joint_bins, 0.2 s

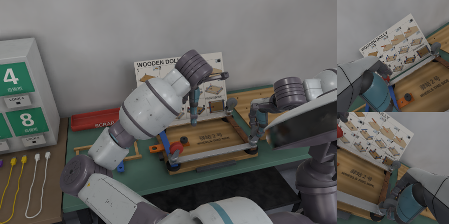R joints 137 58 -93 137 62 -90 89, 614 -167 127, 0 -1 -100, 99 -17 1, 18, tips 22 34 153, 30 72 154, 6 73 154. L joints 106 33 -45 122 51 -115 61, 688 86 212, 0 0 -100, -100 0 0, 119, tips 21 14 152, 30 -130 154, 6 -130 154. Torso joints 281. Base. Camera -89 341 771, 80 -19 -57, -25 -97 -3

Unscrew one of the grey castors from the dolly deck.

125 136 131 127 128 149 97 7 128 128 128 128 128 128 128 128 128 128 128 128 128 128 128 128 255 128 128 128 128 128 128 128 128 128 128 128 128 128
